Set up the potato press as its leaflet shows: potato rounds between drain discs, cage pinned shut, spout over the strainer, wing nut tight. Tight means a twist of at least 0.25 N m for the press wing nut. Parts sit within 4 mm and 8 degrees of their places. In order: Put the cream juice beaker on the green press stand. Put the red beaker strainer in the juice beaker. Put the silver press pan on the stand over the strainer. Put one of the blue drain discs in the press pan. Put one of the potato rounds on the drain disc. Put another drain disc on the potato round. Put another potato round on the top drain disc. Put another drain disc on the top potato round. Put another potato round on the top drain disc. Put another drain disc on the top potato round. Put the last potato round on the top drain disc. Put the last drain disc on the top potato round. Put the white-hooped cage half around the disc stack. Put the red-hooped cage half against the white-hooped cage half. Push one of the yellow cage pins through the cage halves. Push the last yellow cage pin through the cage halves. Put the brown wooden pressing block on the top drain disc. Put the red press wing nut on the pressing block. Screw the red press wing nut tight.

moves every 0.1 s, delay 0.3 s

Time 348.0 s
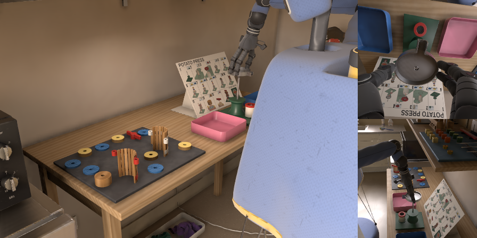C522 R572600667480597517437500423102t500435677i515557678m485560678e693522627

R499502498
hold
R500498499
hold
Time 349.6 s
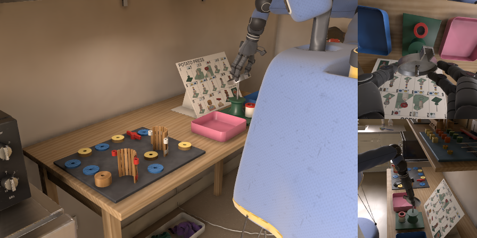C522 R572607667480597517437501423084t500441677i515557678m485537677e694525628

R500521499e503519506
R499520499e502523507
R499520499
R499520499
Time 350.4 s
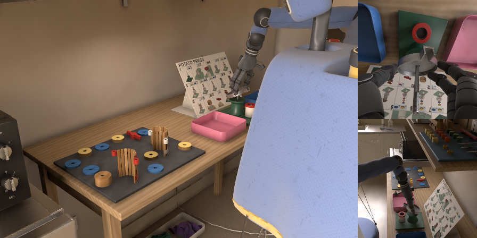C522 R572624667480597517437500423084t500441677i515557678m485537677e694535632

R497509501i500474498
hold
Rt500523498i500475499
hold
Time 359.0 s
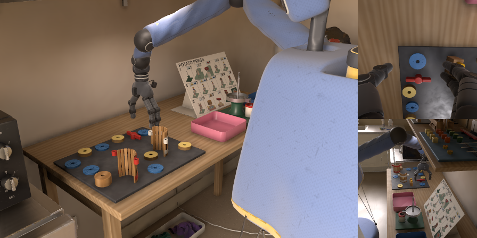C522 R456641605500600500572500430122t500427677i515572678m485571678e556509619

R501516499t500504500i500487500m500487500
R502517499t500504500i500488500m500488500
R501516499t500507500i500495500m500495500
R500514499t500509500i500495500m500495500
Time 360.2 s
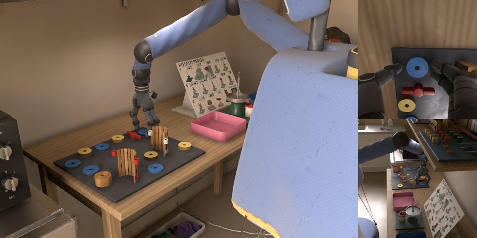C522 R456654605500600500572500430066t500453676i515541677m485541677e553517622

Rt500497501i500497501m500498501
Rt500494502i500500502m500500502
Rt500497501i500500501m500500501
Rt500502500i500498500m500498500
Rt500504499
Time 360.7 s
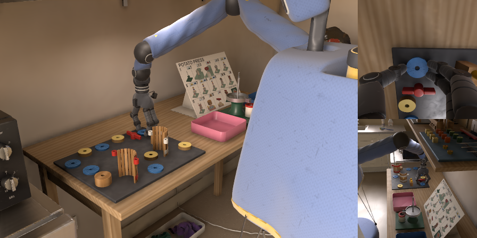C522 R456654605500600500572500430049t500462676i515533677m485533677e553517622

Rt500505499i500497500m500497500
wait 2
Rt500502500i500499500m500499500
Rt500499500i500500499m500500499
Rt500498500i500502500m500502500
Rt500496500i500503500m500503500
Rt500495500i500505500m500505500
Rt500493501i500510501m500510501
Rt500493501i500512501m500512501
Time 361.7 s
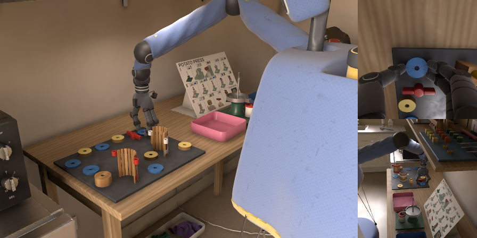C522 R456654605500600500572500430050t500461676i515533677m485533677e553517622

Rt500493501i500513502m500512502
Rt500494500i500511501m500511501
Rt500496500i500509501m500509501
Rt500502500i500508501
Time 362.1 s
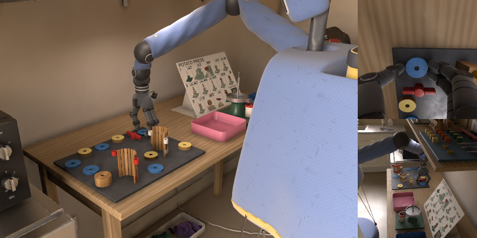C522 R456654605500600500572500430061t500455676i515538677m485538677e553517622

Rt500505500i500506501m500506501
Rt500501500i500503501m500503501
Rt500503499i500497500m500497500
Rt500505500i500493500m500493500
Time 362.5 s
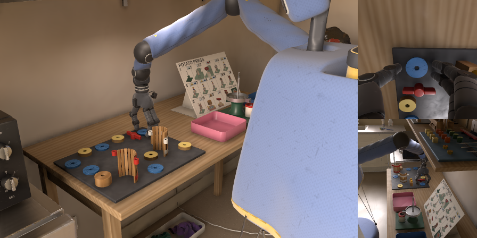C522 R456654605500600500572500430074t500450676i515546677m485546677e553517622

Rt500506500m500493500
Rt500506500i500493500m500492500
Rt500505500m500495500
Ri500498500m500498500
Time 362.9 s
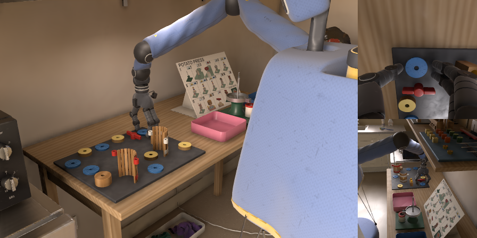C522 R456654605501600500572499430069t500454676i515545678m485546678e553517622

R499503499t500501500i500500501
R499504499t500499500i500501500m500501500
R498505499t500498500e497503500
Rt500497500i500501500e497503500
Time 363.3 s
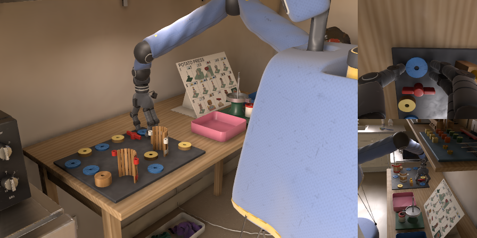C522 R456654605500600500572500430060t500459676i515541678m485541678e553517622

R498505499m500501501
Ri500501501
hold
R499505499t500497501
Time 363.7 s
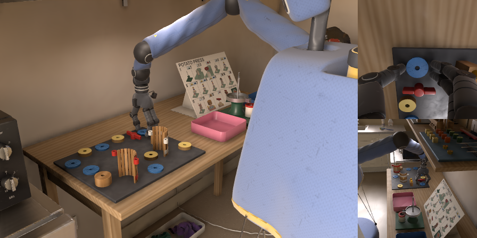C522 R456654605501600500572500430060t500459676i515542677m485542677e552517622

hold
hold
hold
hold
R499504499
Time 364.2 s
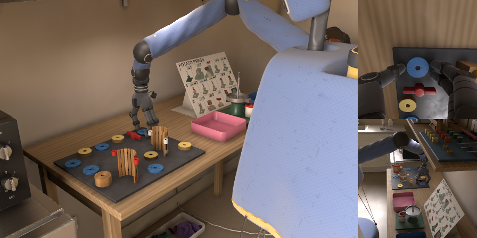C522 R456654605501600500572499430062t500459676i515543678m485543678e552517622

R499503499
R500503498
R500503498
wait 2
Rt500503500i500494500m500494500
Rt500506499i500491499m500492499
Rm500491499
Rt500506499
Rt500505500i500495500m500495500
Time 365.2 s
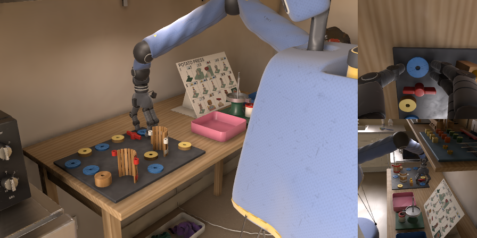C522 R456654605501600500572500430063t500457676i515543678m485543678e552517622

hold
Rt500502500
R500501499
R500500499t500503500i500496500m500497500
R500497500
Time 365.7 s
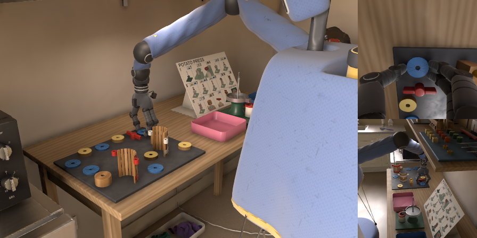C522 R455654605500600500572500430050t500463676i515535677m485534677e552517622

R500493500
R500490499t500504499i500496500m500497500
R501490498t500504499i500496500m500497500
R501490499t500504500i500496500m500496500
R500490500t500501501i500498501m500499501
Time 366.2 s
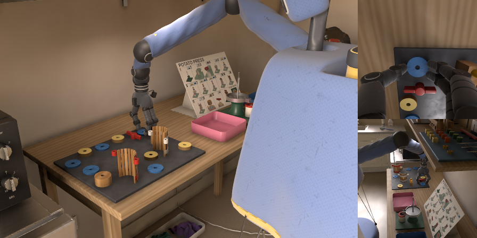C522 R455652606500600500572500430046t500465676i515532677m485532677e553516622

R499490500t500502501i500497501m500497501
R499491499t500503501i500496501m500497501
R499492498t500504500i500495500m500495500
R500494498t500504500i500494500m500495500
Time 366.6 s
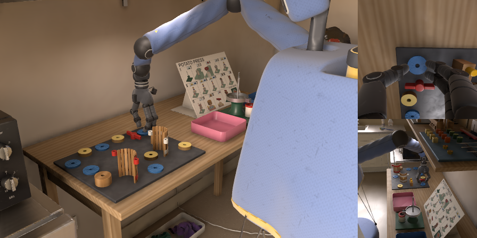C522 R456649606500600500572500430039t500468676i515529678m485530678e554514621

R501496498t500505500i500494500m500495500
Ri500495500m500495500
Rt500504500i500494500m500495500
Rt500505500i500494500m500495500
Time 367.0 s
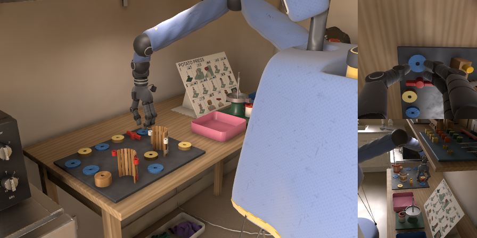C522 R455646605500600500572500430030t500472676i515523678m485525678e555512621

Ri500494500m500495500
Rt500504500i500494500m500495500
Rt500505500i500494500m500495500
Ri500494500m500495500
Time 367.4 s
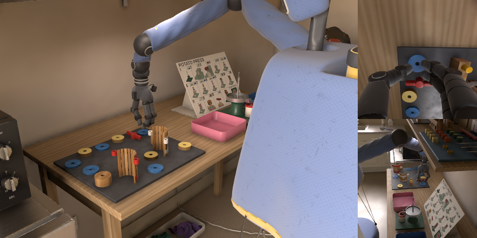C522 R456646605500600500572500430018t500478676i515517678m485519678e555512621

Rt500505500i500494500m500495500
Rt500505500m500495500
R500498499t500501500i500504500m500502500
R500494498t500490500i500515500m500512500
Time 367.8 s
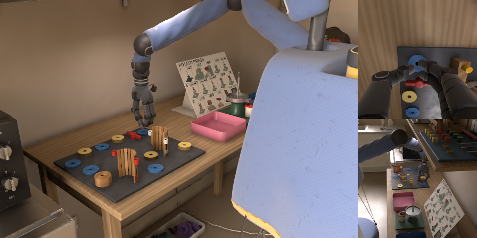C522 R456646605500600500572500430007t500483676i515510678m485513678e555512621

R499489497t500481500i500523500m500521500
R499485497t500475500i500528500m500526500e501493496
R499483498t500478500i500524500m500523500e501492495
R499487499e501495497
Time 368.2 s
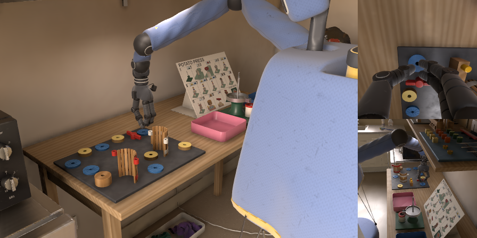C522 R456645605500600500572500430013t500481676i515515678m485517678e555512621

R500494499e499500499
hold
hold
hold
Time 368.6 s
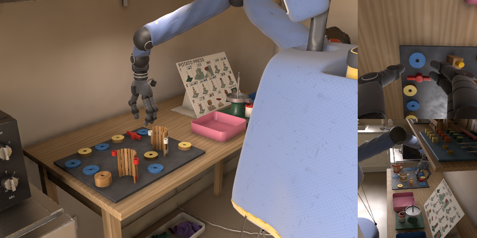C522 R455640605500600500572500430063t500456677i515542679m485542678e556508619

Rt500496502i500505501m500504501
Rt500483504i500517503m500517503
Rt500469504i500534503m500528503
Rt500460499i500536500m500539499
Rt500472497i500531496m500528498
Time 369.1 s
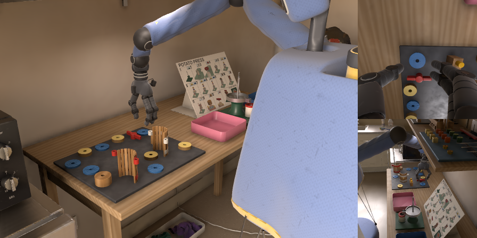C522 R455640605500600500572500430070t500453678i515545679m485545679e556508619

Rt500484497i500518496m500521497
Rt500491497
Rm500505499
Rt500500499i500499500m500499499
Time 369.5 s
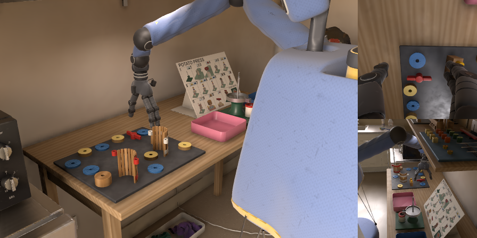C522 R455640605500600500572500430148t500414678i515585680m485584680e556508619

Rt500510500i500490500m500490500
Rt500512500i500488500m500488500
Rt500511499i500489499m500489499
Rt500508499i500490499m500490499
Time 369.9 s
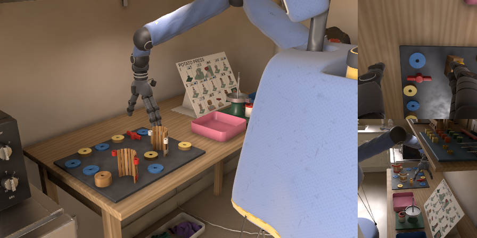C522 R455640605500600500572500430153t500409677i515590678m485589679e556508619

Rt500507500i500489500m500490500
Rt500506500i500488500m500488500
Rt500506500i500488500m500488500
Rt500507500i500488500m500489500
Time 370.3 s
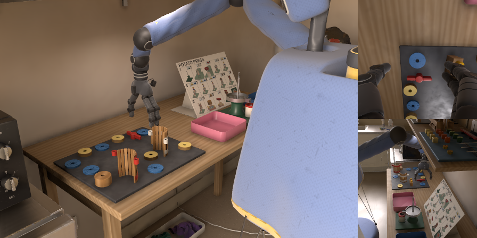C522 R455640605500600500572500430129t500423676i515574678m485574678e556508619

Rt500508500i500488500m500488500
Rt500508500i500488500m500488500
Rt500509500i500488499m500488500
Rt500509500i500488494m500488495
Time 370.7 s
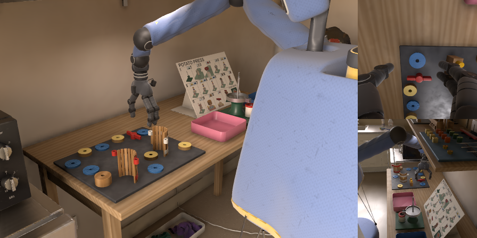C522 R455640605500600500572500430107t500431677i515560678m485560678e556508619

Rt500509500i500495499m500495500
Rt500509500i500496496m500495495
Rt500510500
Rt500507497i500499500m500499500
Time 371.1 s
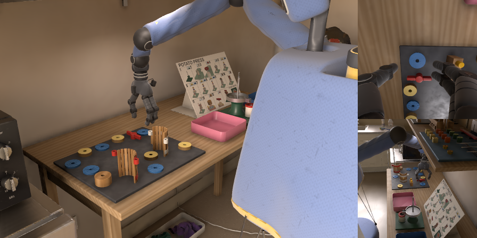C522 R455640605500600500572500430081t500441677i515545675m485545676e556508619

Rt500503500i500497498m500497498
Rt500504496i500500499m500500499
Rt500503500i500499499m500499499
Rt500501499i500501500m500501499
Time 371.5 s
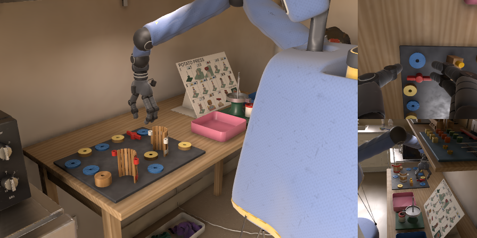C522 R455640605500600500572500430069t500452675i515543674m485543674e556508619

Rt500501500i500499499
Rt500504499i500497499m500497499
Rt500507499i500495499m500496499
Rt500499500i500501500m500501500
Rt500499500i500501500m500499500
Rt500502500i500499500m500498500
Rt500498499i500501499m500501499
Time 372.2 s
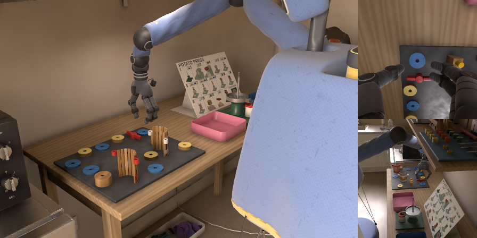C522 R455640605500600500572500430060t500458674i515540672m485540672e556508619

R500500498t500501493i500499496m500500496
R500503498t500501493
R501508499t500501498i500499499m500500499
R501512499t500499501i500500499m500500499
